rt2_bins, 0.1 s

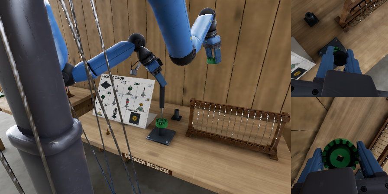R 627 -368 1143, 18 -27 -94, -82 -57 0, 64. L 374 -155 1065, 33 -42 -85, -79 -62 0, 24. Base. Camera -331 -381 1309, 84 38 -40, 40 -92 -3

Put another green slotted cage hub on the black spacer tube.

0 128 128 128 128 128 128 107 128 128 120 128 128 128 255 128 128 128
